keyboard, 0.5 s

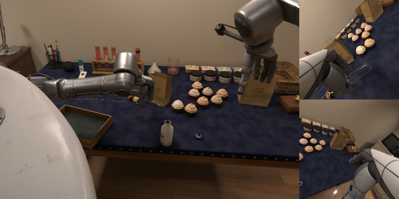R 305 320 591, 0 100 0, 75 0 66, 104, tips 9 -10 133, 25 112 135, 7 113 135, -11 113 131. L -5 521 780, 0 100 1, -50 1 -87, 19, tips 15 -30 134, 25 -64 135, 6 -65 136, -11 -65 131. Camera 631, 1 55 84, 100 -2 0

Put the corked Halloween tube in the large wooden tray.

L> a78 r6 s15 x15 thumb -1 0 0
